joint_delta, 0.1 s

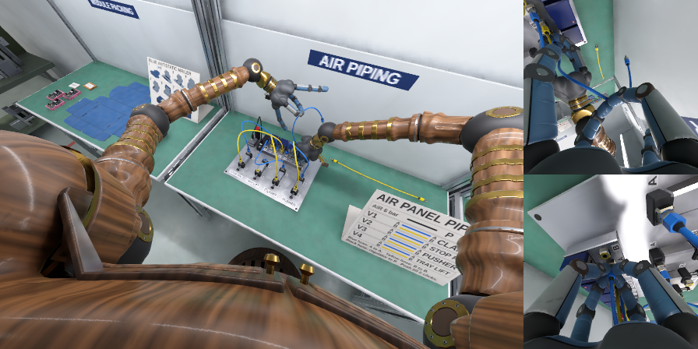R joints 27 88 -125 94 78 -36 -25, 708 -31 75, 18 29 -94, -18 95 25, 8, tips 0 -13 177, 14 2 177, 2 14 177, -13 -1 177. L joints 40 69 -82 84 108 -57 -132, 789 4 309, 8 -80 -60, 96 21 -16, 0, tips 0 7 163, 116 0 177, -1 -10 165, -129 0 171. Torso joints 443. Base. Camera 103 18 871, 49 13 -86, 25 -97 0

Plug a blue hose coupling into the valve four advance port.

R501494501499495499501492t500524484i464498473m499463471r536501472 L502500500502499501500500t500482482i500500500m501529472r500500500 T501 B500500500
